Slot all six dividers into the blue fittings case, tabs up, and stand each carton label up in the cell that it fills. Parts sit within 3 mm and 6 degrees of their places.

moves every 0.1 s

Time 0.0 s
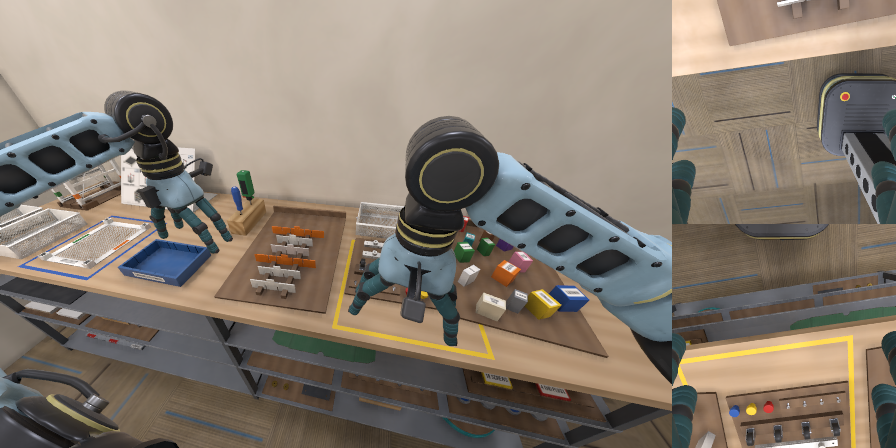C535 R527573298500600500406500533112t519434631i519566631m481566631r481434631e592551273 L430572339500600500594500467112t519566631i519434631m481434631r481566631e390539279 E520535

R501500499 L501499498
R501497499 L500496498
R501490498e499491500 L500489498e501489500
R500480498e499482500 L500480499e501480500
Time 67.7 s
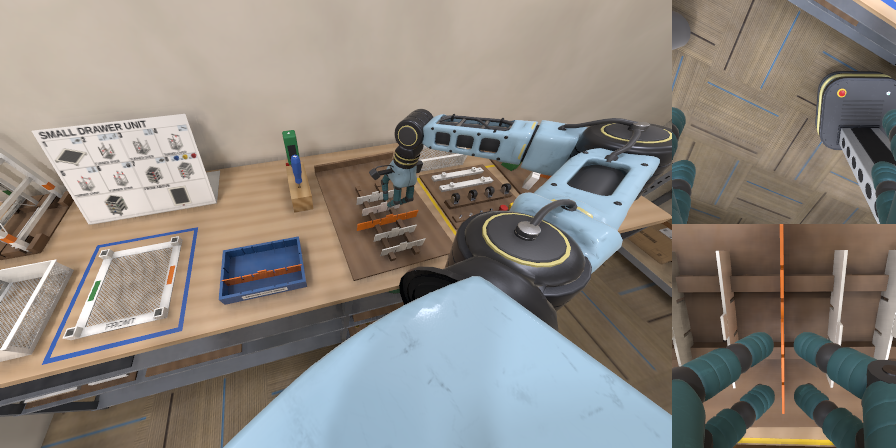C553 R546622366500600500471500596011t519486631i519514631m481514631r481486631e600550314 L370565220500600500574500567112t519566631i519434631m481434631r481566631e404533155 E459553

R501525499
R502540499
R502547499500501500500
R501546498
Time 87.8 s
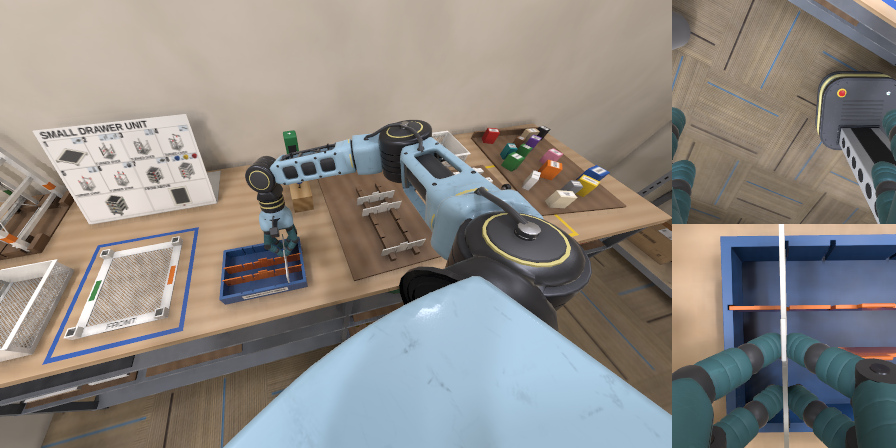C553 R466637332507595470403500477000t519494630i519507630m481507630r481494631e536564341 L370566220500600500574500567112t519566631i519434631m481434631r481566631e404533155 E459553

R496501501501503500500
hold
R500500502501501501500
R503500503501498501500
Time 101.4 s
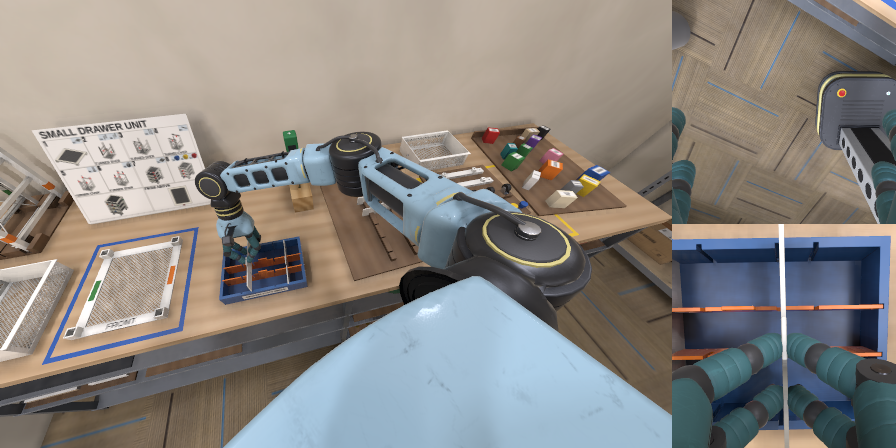C553 R442636325506596471402499478000t519494630i519507630m481507630r481495630e514566333 L371565220500600500574500567112t519566631i519434631m481434631r481566631e404533155 E459553

R505503501
R506503502499501500500
R506503502499500500500
R504503503
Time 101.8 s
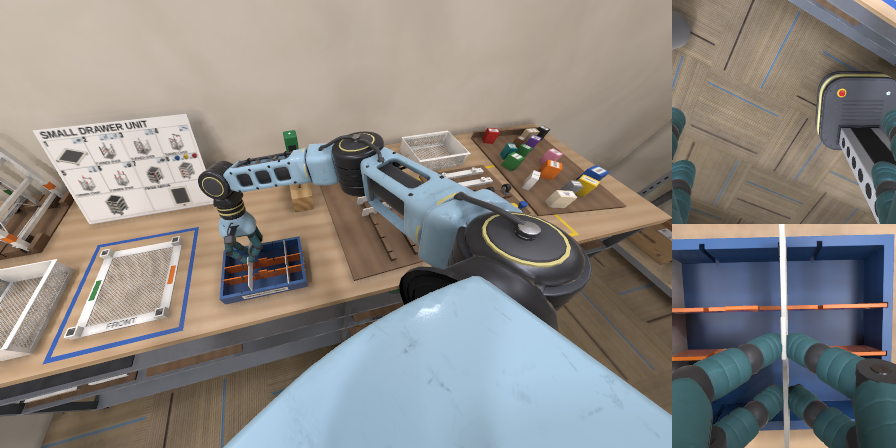C553 R443636326505595471402499479000t519494630i519507630m481508630r481495630e515566334 L370566220500600500574500567112t519566631i519434631m481434631r481566631e404533155 E459553

R501504503
R498504503
R496504502500502500500
R496504502500503500500
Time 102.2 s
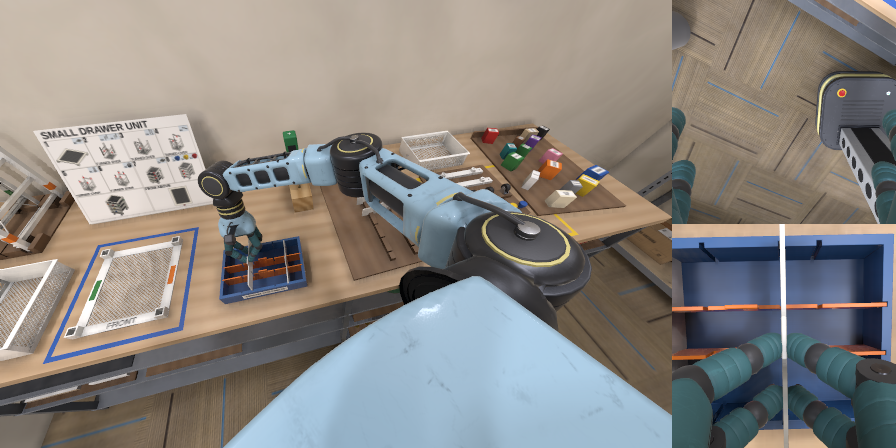C552 R442636327505595471402499479000t519494630i519507630m481507630r481494630e513566334 L370566220500600500574500567112t519566631i519434631m481434631r481566631e404533156 E459553

hold
R501504502500500500500
R505505502500498500500
R507505502500496500500t500513493r500524485
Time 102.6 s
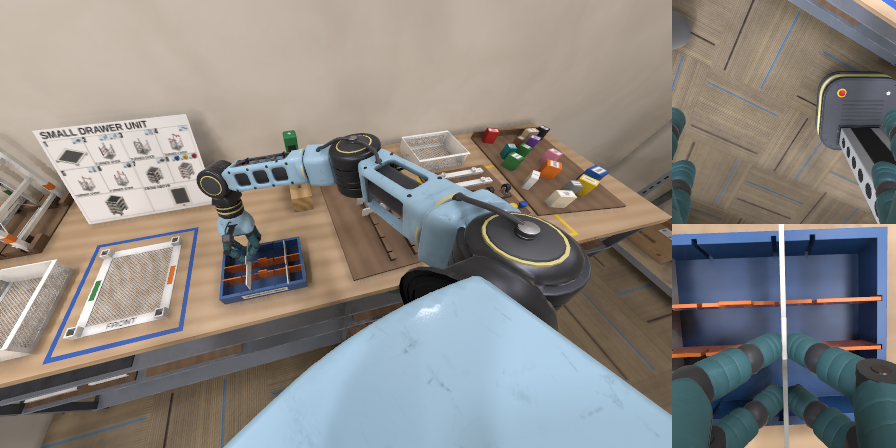C553 R442636327505596471402499480000t519494630i519507630m481507630r481494630e513566333 L370566220500600500574500567112t519566631i519434631m481434631r481566631e404533156 E459553

R507505501500496500500
R504506499501498500500
R502506497501501499500
R501506496
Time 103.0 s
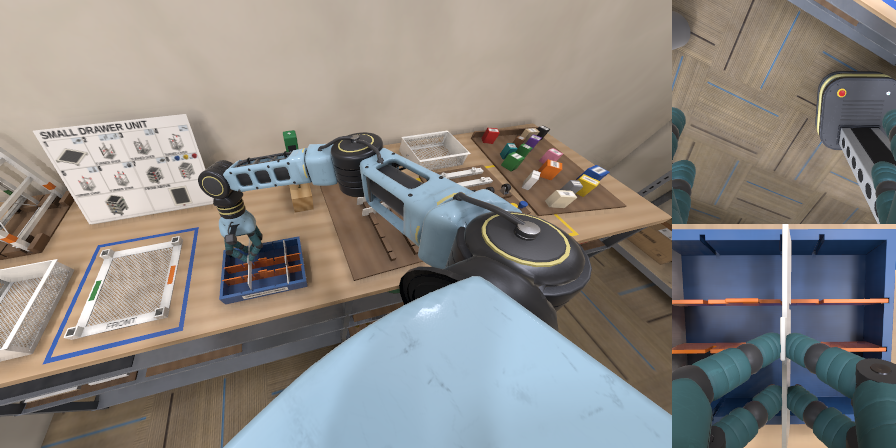C553 R443636327505596472403498477000t519493630i519506630m481507630r481494630e514566334 L370566220500600500574500567112t519566631i519434631m481434631r481566631e404533156 E459553

R501500501499499500500
hold
R502500501
hold
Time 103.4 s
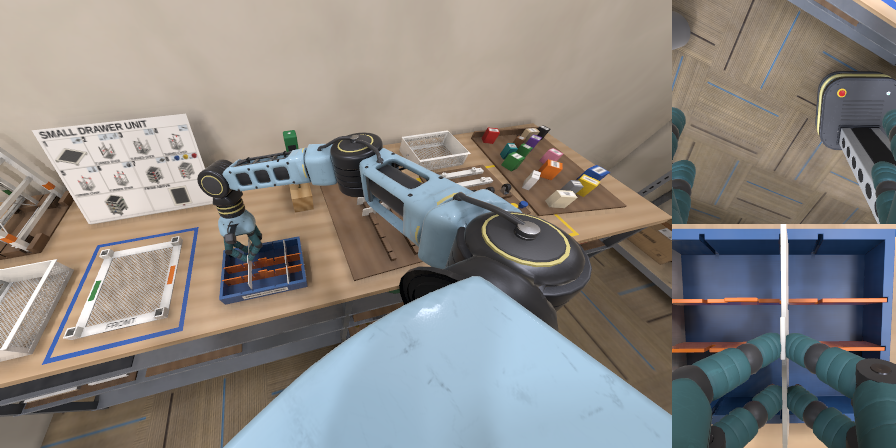C553 R443636327505596471403498477000t519493630i519506630m481507630r481494630e514566333 L370566220500600500574500567112t519566631i519434631m481434631r481566631e404533155 E459553

hold
hold
R502498499501501500500
R503495498
R503493497501502500500
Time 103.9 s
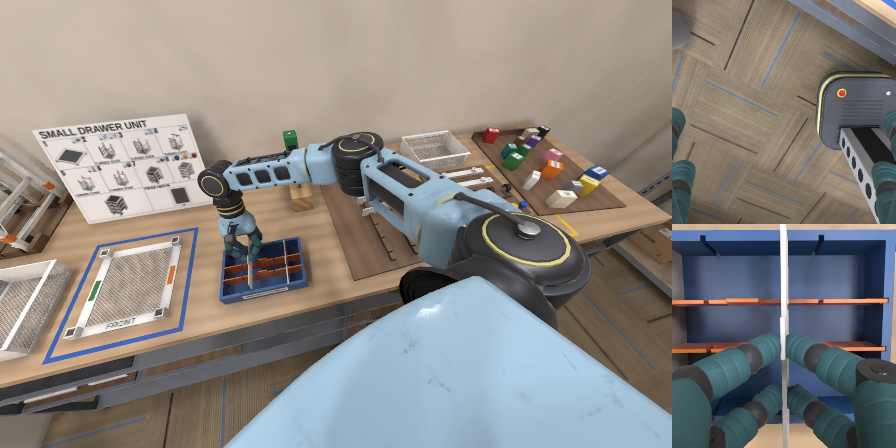C553 R443635327505596472403498477000t519493630i519506630m481507630r481494630e515566334 L370565220500600500574500567112t519566631i519434631m481434631r481566631e404533155 E459553

R503492496500502499500
hold
hold
hold
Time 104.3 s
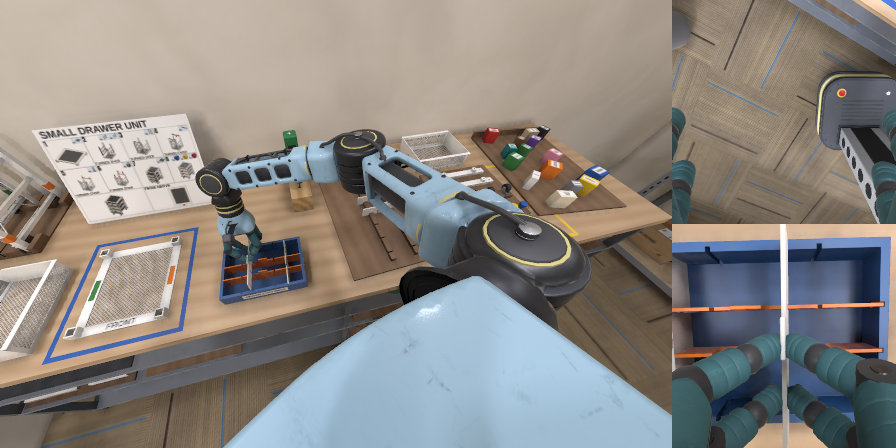C553 R443634326505596472402499479000t519493630i519506630m481507630r481494630e515565334 L370565220500600500574500567112t519566631i519434631m481434631r481566631e404533155 E459553

hold
R502500500500499499500
R502501500499499496500
R502503500497498494500
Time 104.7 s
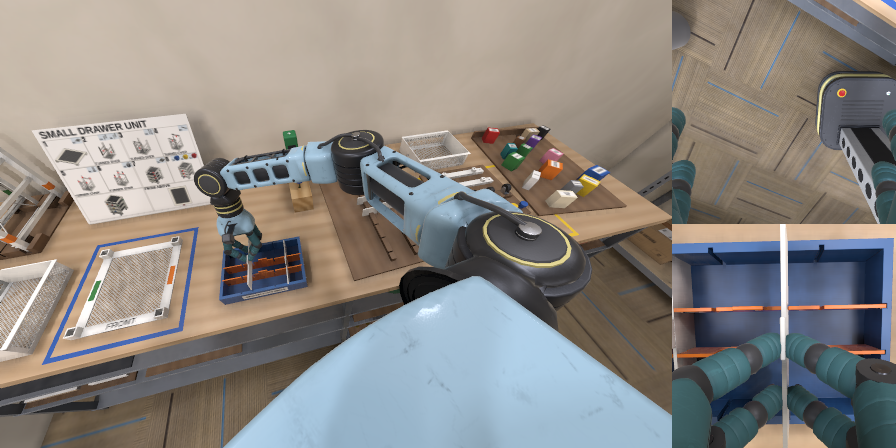C553 R444634326508595471402502478000t519493630i519506630m481507630r481494630e514565334 L370565220500600500574500567112t519566631i519434631m481434631r481566631e404533155 E459553

R501505501495499495500
R500505500494499497500
R498503500496499498500
R497502499
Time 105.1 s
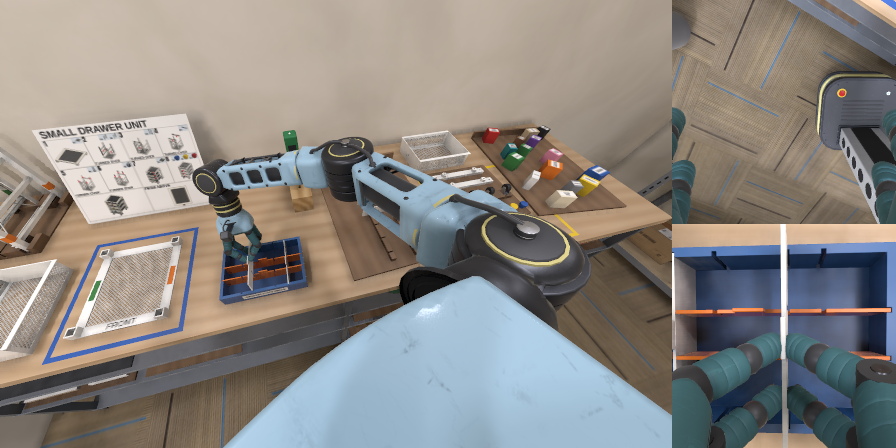C553 R443635326513593466403505477000t519493630i519506630m481507630r481494630e510567331 L371565220500600500574500567112t519566631i519434631m481434631r481566631e404533155 E459553

R496501499500499500500
R498501500
R502500500500500501500
R505500501499501500500
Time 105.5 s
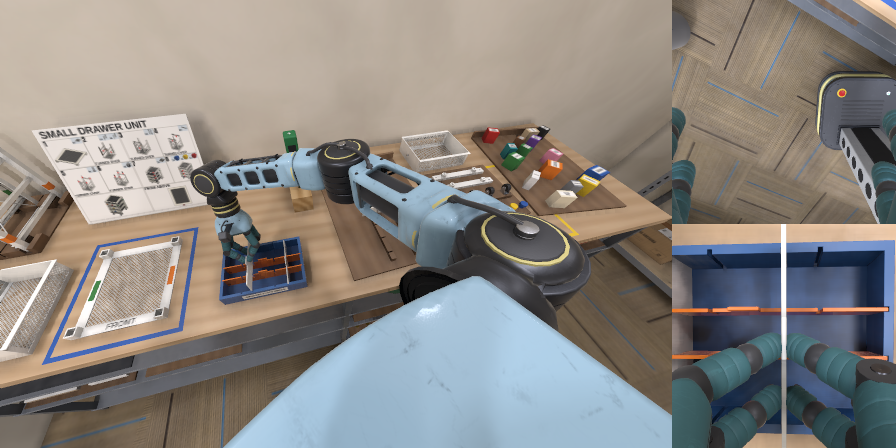C553 R442636326513593466403505476000t519493630i519507630m481506630r481493631e509567330 L370565220500600500574500567112t519566631i519434631m481434631r481566631e404533155 E459553

R507500501499502500500
R507501501
R503501501501500500500
R499501500501500500500
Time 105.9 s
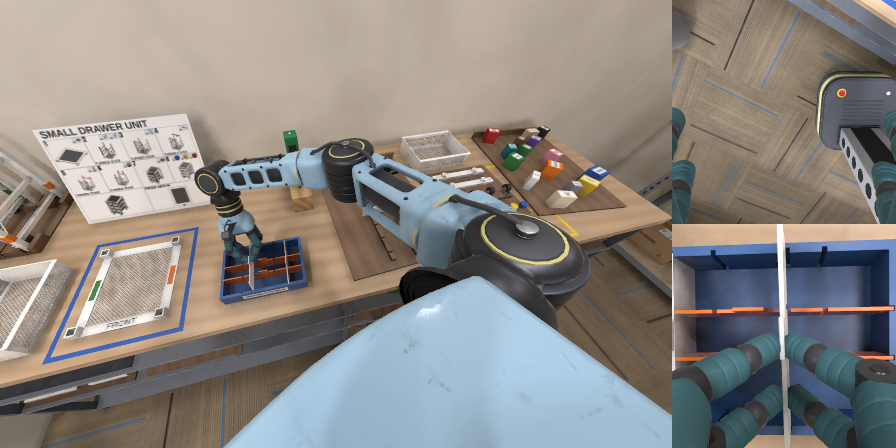C553 R444636326513593466403505477000t519493630i519506630m481507630r481494630e511567331 L371566220500600500574500567112t519566631i519434631m481434631r481566631e404533155 E459553

R497501501502502500500
R496501501502503501500
R499501502502501501500
R502500501502498501500
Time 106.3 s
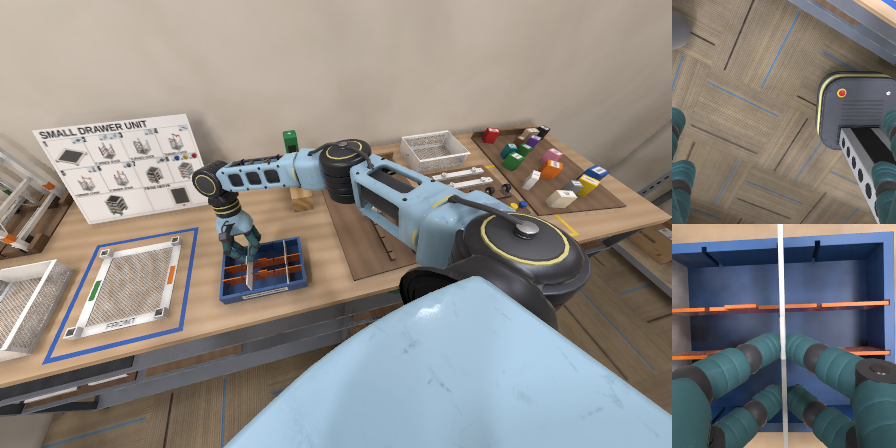C553 R442636326512594467402505479000t519493630i519506630m481507630r481494630e509567330 L370565220500600500574500567112t519566631i519434631m481434631r481566631e404533155 E459553

R505500502502495501500
R506500502502495501500
R504500501501498501500
R500500501501502500500
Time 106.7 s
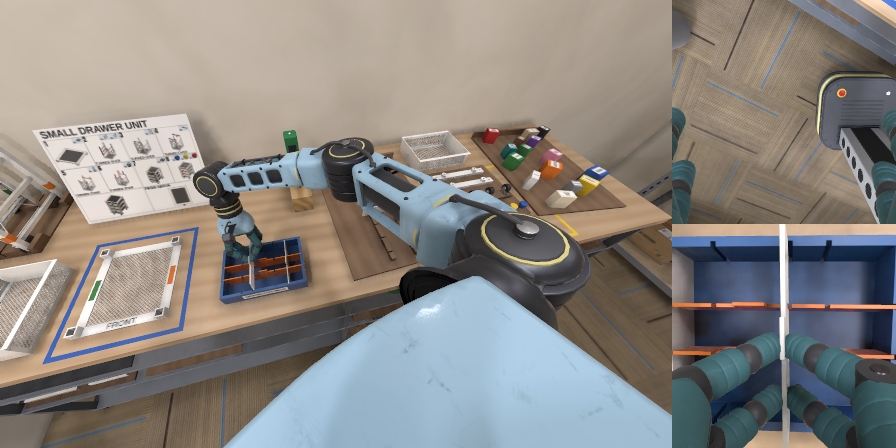C553 R443636327512594469403504475000t519493630i519506630m481507630r481494630e511567331 L371566220500600500574500567112t519566631i519434631m481434631r481566631e404533155 E459553

R497500500501505500500
R496501500502505500500
R499501501502502501500
R503500502502498501500
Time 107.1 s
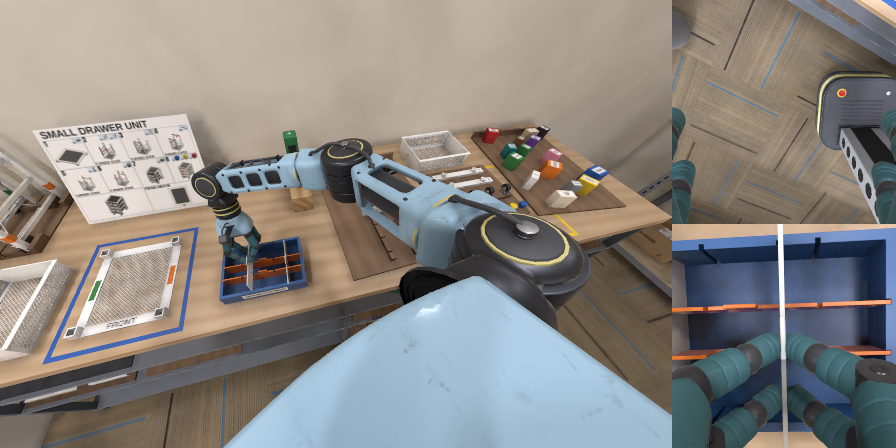C553 R442637326511595470402505479000t519493630i519506630m481507630r481494630e510567331 L370565220500600500574500567112t519566631i519434631m481434631r481566631e404533155 E459553

R505500503502495501500
R506500503501495501500
R503501502501498500500
R500501502501502500500
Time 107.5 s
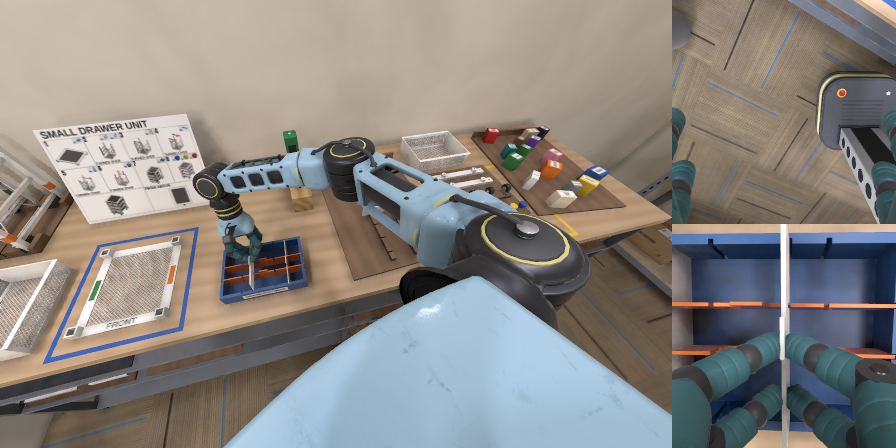C553 R443637327512595471403505475000t519493630i519506630m481507630r481494630e511567332 L370566220500600500574500567112t519566631i519434631m481434631r481566631e404533155 E459553

R497502501501505500500
R496502501501505500500
R499502500t499514493i500478486r500525484
R503501499501499501500
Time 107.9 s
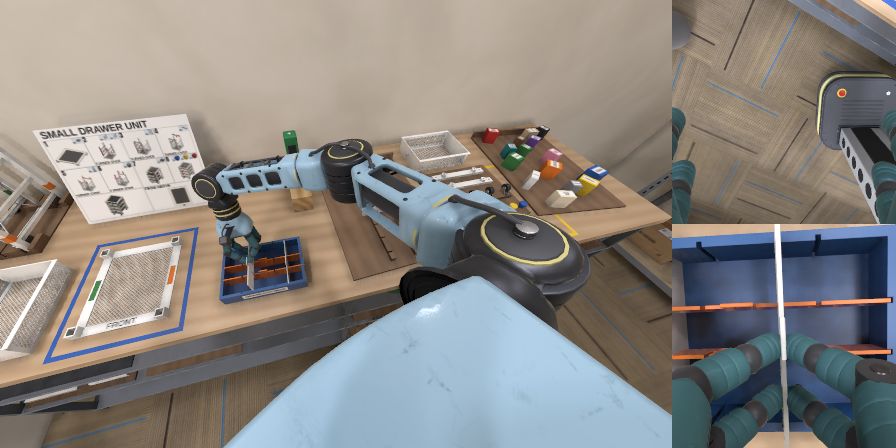C553 R442637326511595471402505480000t519493629i519506630m481507630r481494630e510567331 L370565220500600500574500567112t519566631i519434631m481434631r481566631e404533155 E459553

R504501499501497501500
Re500497501
hold
hold
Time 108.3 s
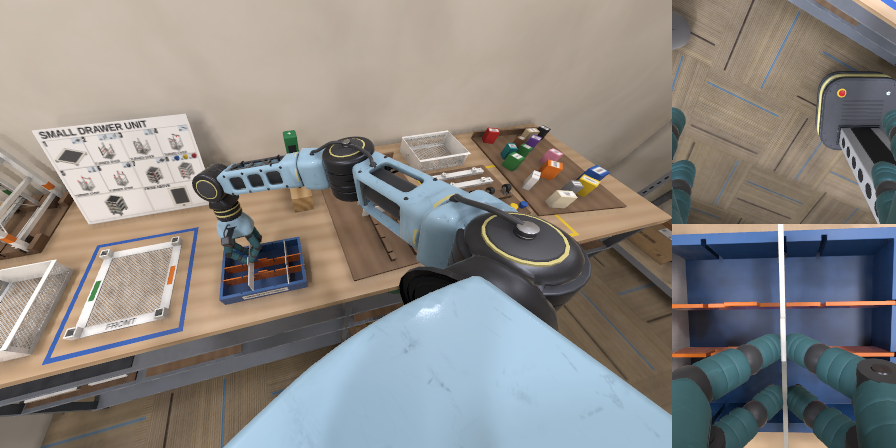C553 R443637326511595471403505477000t518493629i519506630m481507630r481494630e511567331 L371566220500600500574500567112t519566631i519434631m481434631r481566631e404533155 E459553

hold
hold
R502497499
R502492499i500478487m500475485
R502488499
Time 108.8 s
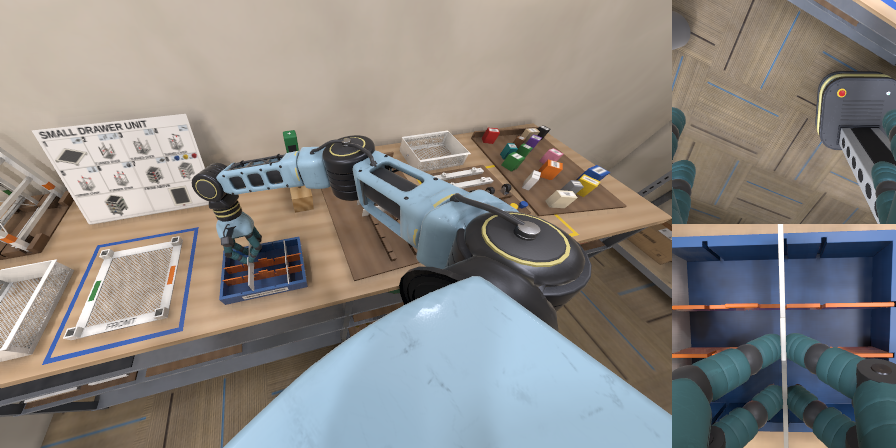C553 R443637326511595472403505477000t518493629i519506630m481507630r481494630e511566331 L371566220500600500574500567112t519566631i519434631m481434631r481566631e404533155 E459553

R502487499
hold
hold
R501498500
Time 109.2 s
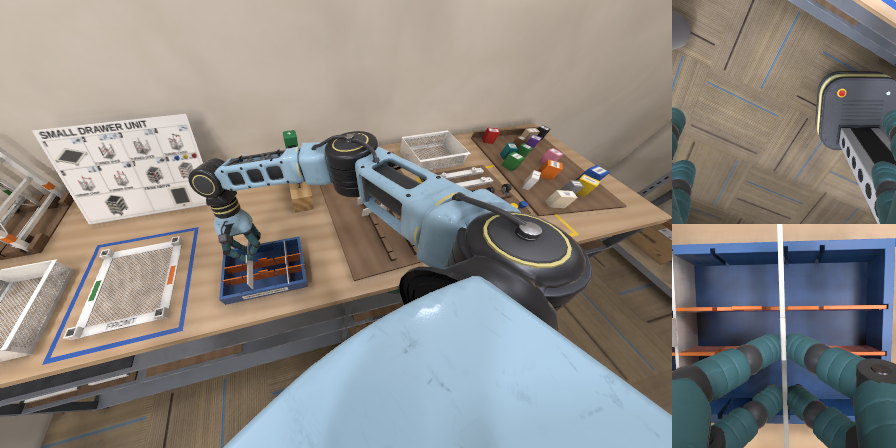C553 R443633326511595472403505477000t518493629i519506630m481507630r481494630e512565332 L371566220500600500574500567112t519566631i519434631m481434631r481566631e404533155 E459553

hold
hold
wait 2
R501501499500501503500
R501502498499502505500
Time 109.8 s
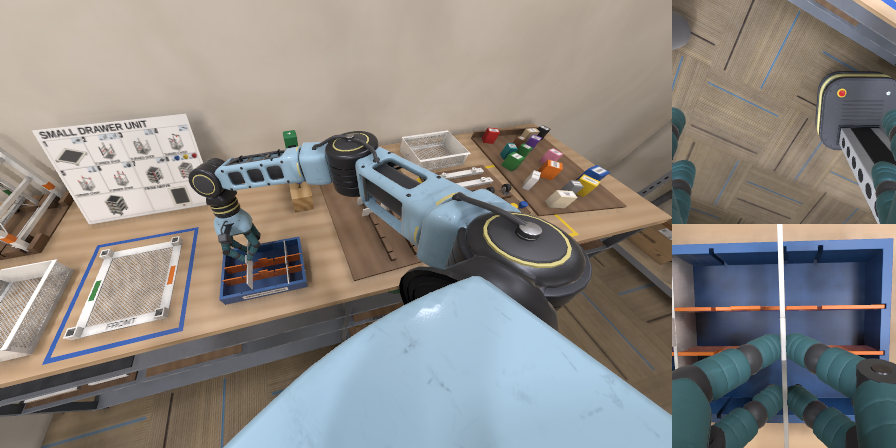C553 R443633326510595472403504477000t518493629i519506630m481507630r481494630e512565332 L371566220500600500574500567112t519566631i519434631m481434631r481566631e404533155 E459553

R501504499497502504500
R501505501495502502500
R501505502494501500500
R503504501
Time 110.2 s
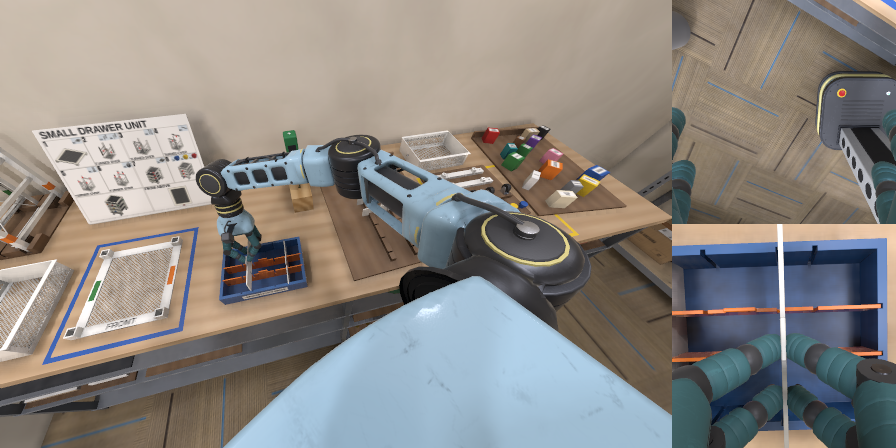C553 R443635326507594467402500480000t518493629i519506630m481507630r481494630e513567332 L370566220500600500574500567112t519566631i519434631m481434631r481566631e404533155 E459553

R506502501498501500500
R508502501
R506502501
R502501500499500500500
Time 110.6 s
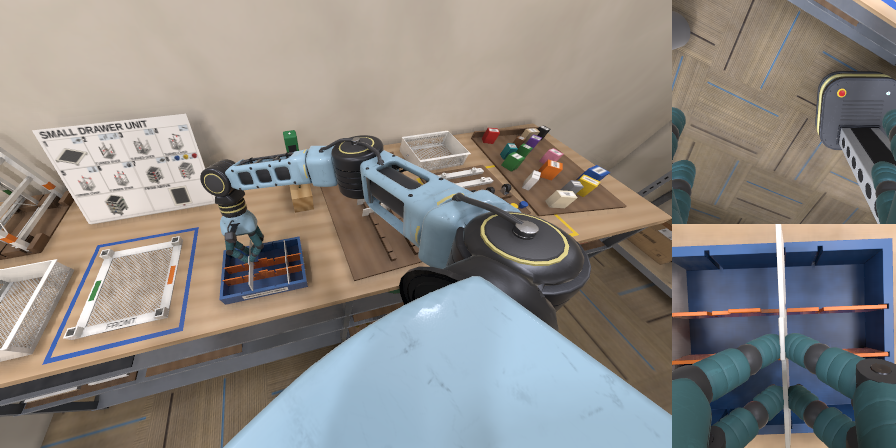C553 R444636326506594466402499480000t518493630i519506630m481508630r481495630e515567333 L371566220500600500574500567112t519566631i519434631m481434631r481566631e404533155 E459553

R498501500499499499500
R496501499499498499500
R496500498
R500500499501500500500
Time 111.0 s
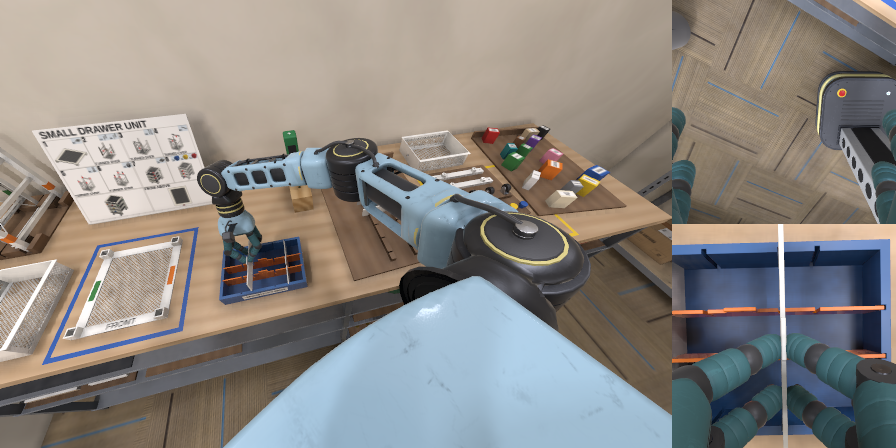C553 R442636326508593465402500478000t518493630i519507630m481507630r481494630e512568332 L370566220500600500574500567112t519566631i519434631m481434631r481566631e404533155 E459553

R503500500
R506501502502499501500
R506501504502497501500
R504500503502498501500
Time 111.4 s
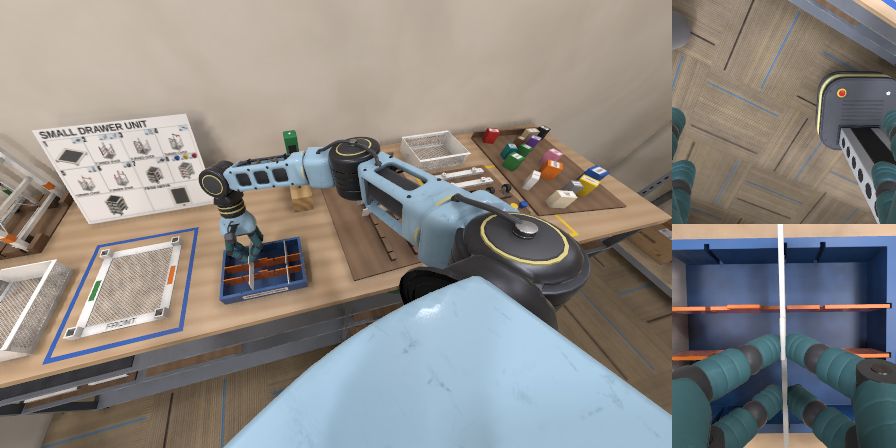C553 R444637326508594467403500477000t518493630i519506630m481507630r481494630e513567332 L371566220500600500574500567112t519566631i519434631m481434631r481566631e404533155 E459553

R500500501502502501500
R498500500502505500500
R496500499501506500500
R499500500501503500500
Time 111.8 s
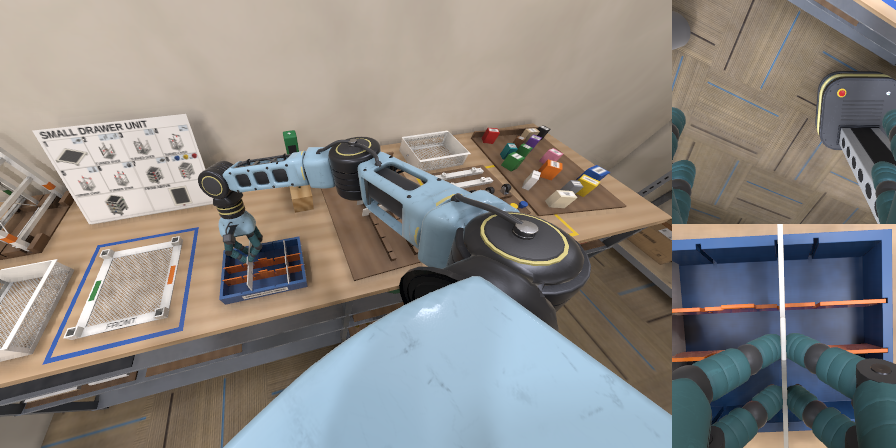C553 R442637326506595468402500481000t518493630i519506630m481507630r481494630e513567333 L370566220500600500574500567112t519566631i519434631m481434631r481566631e404533155 E459553

R502500501501499501500
R505500502502495501500
R506500502502494501500t501513493m500475483
R504500501502497501500
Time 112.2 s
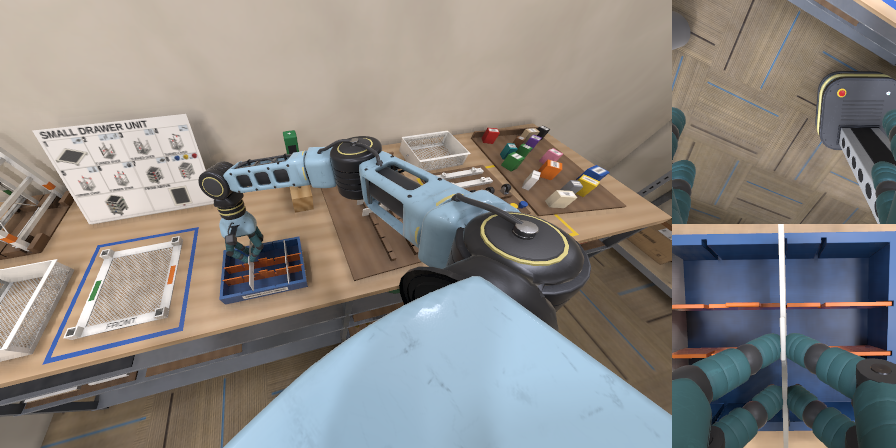C553 R444637326507595470403500477000t519493629i519506630m481507630r481494630e514567333 L370566220500600500574500567112t519566631i519434631m481434631r481566631e404533155 E459553

R500500501501502500500
R497500500501505500500e496497499
R496500500502506500500
R499500501502503501500
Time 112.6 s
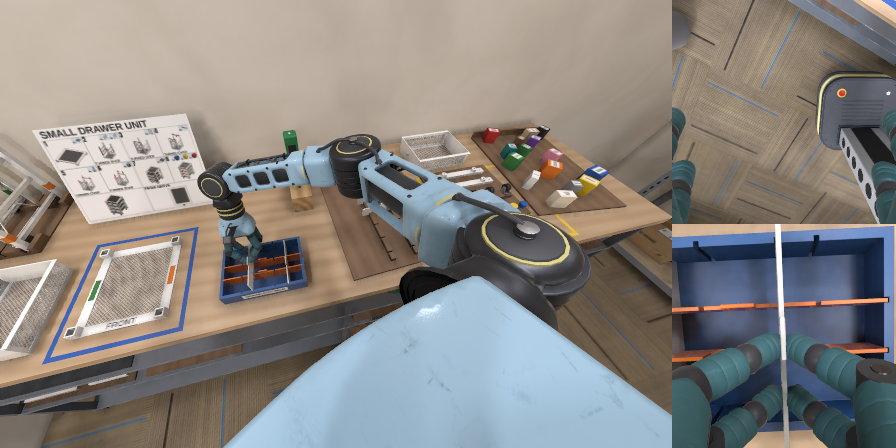C553 R443637326506595471402500481000t519493629i519506630m481507630r481494630e514567333 L370565220500600500574500567112t519566631i519434631m481434631r481566631e404533155 E459553

R502501502501499501500
R505501502501496501500
R506502502500495500500
R504502501
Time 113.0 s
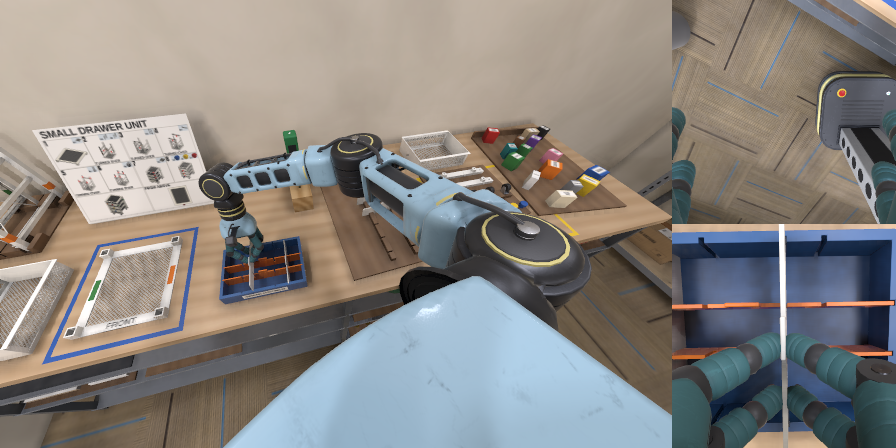C553 R444637326506596472403500477000t519493629i519506630m481507630r481494630e514566334 L370565220500600500574500567112t519566631i519434631m481434631r481566631e404533155 E459553

R501502499500501500500
R500501498
hold
hold
